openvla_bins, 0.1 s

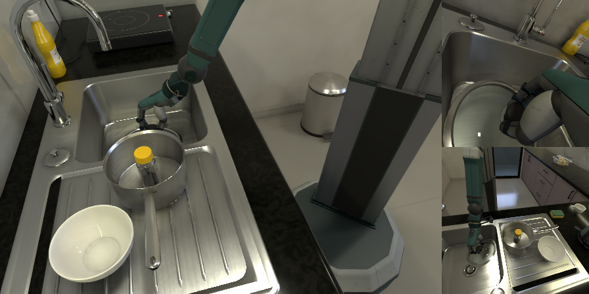R -205 -48 897, -10 85 51, -93 -27 26, 21, tips 16 28 123, 21 64 124, 3 65 124. Camera 1425, -4 -71 -70

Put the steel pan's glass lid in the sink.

128 133 133 128 128 128 17 128 128 128 128 128 128 128 128 128
